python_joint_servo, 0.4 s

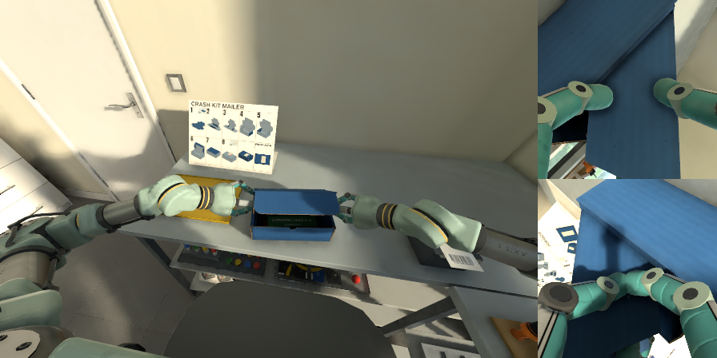R joints 68 60 -82 129 -146 44 84, 496 -122 963, 55 62 -56, -83 37 -40, 1, tips 0 -6 145, 6 1 145, -11 8 147. L joints 47 59 -56 132 -139 54 66, 473 126 965, 52 -65 -56, 85 34 39, 35, tips 0 31 146, 18 -11 145, -21 -12 146. Torso joints 364. Base. Head 9 42. Camera 107 14 1406, 73 12 -67, 16 -99 0
right.servo_j([1.179, 1.040, -1.423, 2.255, -2.541, 0.769, 1.470])
right.gripper.move(0.001)
right.move_thumb(0.000, -0.006, 0.145)
right.move_index(0.006, 0.001, 0.145)
right.move_middle(-0.011, 0.008, 0.147)
left.servo_j([0.825, 1.025, -0.981, 2.306, -2.426, 0.946, 1.157])
left.gripper.move(0.035)
left.move_thumb(0.000, 0.031, 0.146)
left.move_index(0.018, -0.011, 0.145)
left.move_middle(-0.021, -0.012, 0.146)
torso.move(0.364)
base.move(0.000, 0.000, 0.000)
head.move(0.166, 0.733)

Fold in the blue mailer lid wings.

right.servo_j([1.177, 1.041, -1.426, 2.247, -2.522, 0.747, 1.460])
right.gripper.move(0.028)
right.move_thumb(0.000, 0.018, 0.129)
right.move_index(-0.022, -0.013, 0.121)
right.move_middle(0.019, -0.012, 0.121)
left.servo_j([0.807, 1.091, -0.975, 2.344, -2.334, 0.891, 1.099])
left.gripper.move(0.049)
left.move_thumb(0.000, 0.032, 0.147)
left.move_index(0.028, -0.016, 0.147)
left.move_middle(-0.030, -0.018, 0.147)
